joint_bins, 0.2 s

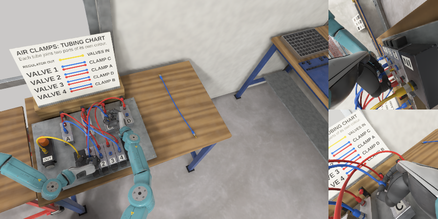R joints 91 17 -106 46 23 17 151, 746 -21 98, 10 96 -28, 99 -12 -5, 2, tips 19 35 106, 18 58 107, 7 45 63. L joints 99 18 -109 120 3 -71 24, 536 -25 100, 90 17 -39, -18 98 2, 1, tips 19 -35 106, 19 -57 107, 7 -45 63. Torso joints 236. Base. Camera 256 -300 1125, 51 -1 -86, 19 -97 12

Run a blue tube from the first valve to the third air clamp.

118 123 139 114 134 142 127 2 128 128 128 128 128 129 128 128 128 127 127 127 127 126 127 127 0 128 128 128 128 128 128 128 128 128 128 128 128 128
